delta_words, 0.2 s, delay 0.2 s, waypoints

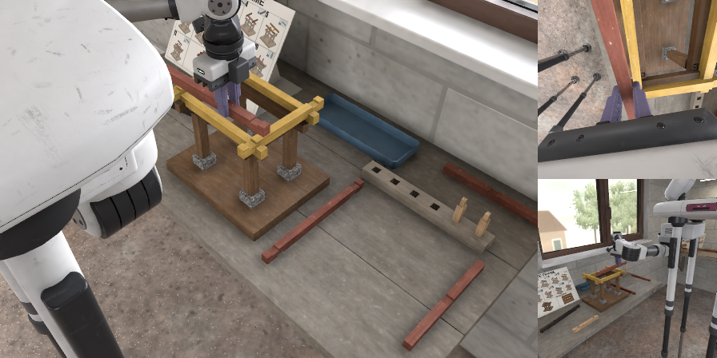R -80 618 796, 0 100 0, 68 0 73, 17. Base. Camera 925, -1 72 70, 100 1 0

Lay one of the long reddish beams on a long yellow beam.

R left 4 down 42 away 5 cw 3 close 17 B500500500
